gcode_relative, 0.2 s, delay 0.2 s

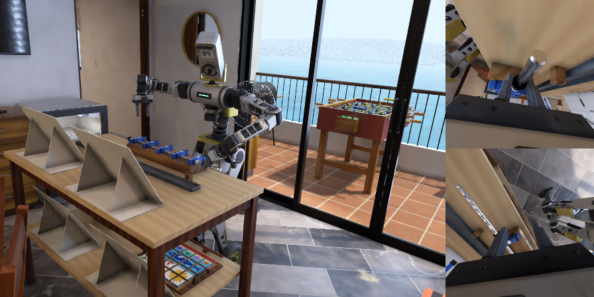R 300 -329 189, 0 0 -100, -97 25 0, 50. L 420 322 63, 1 -71 -71, 100 1 0, 27. Base. Camera 1567 1362 610, -74 -61 -29, -65 76 5

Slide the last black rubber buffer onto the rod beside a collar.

T2 G91 G1 X-0.6 Y-11.3 Z0.1 A0.0 B0.0 C0.0 S17.5
